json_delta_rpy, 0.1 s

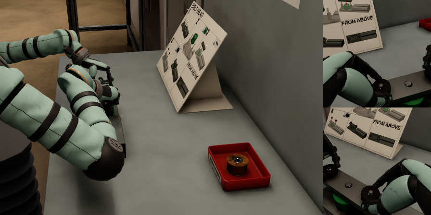R 432 -5 80, 17 57 -80, 96 -28 0, 15, tips 13 19 105, 12 58 106, 6 37 62. L 473 88 82, -17 -56 -81, -96 29 0, 14, tips 12 -21 105, 12 -59 106, 5 -36 62. Base. Camera -78 -1032 664, 50 73 -47, 82 -57 0

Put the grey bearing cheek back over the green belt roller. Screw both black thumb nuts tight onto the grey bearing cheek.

{"right": {"position": {"x": 0.1, "y": 0.3, "z": -0.1}, "grip": 0.00, "thumb": {"thumb_x": 0.7, "thumb_y": 9.6, "thumb_z": -3.5}, "index": {"index_x": 0.7, "index_y": -9.7, "index_z": -3.5}, "middle": {"middle_x": 0.0, "middle_y": 0.0, "middle_z": -2.0}}, "left": {"position": {"x": 0.1, "y": 0.3, "z": -0.1}, "grip": 0.00, "thumb": {"thumb_x": 0.0, "thumb_y": -9.6, "thumb_z": -2.6}, "index": {"index_x": 1.8, "index_y": 10.3, "index_z": -2.6}, "middle": {"middle_x": 0.0, "middle_y": 0.0, "middle_z": -1.1}}}
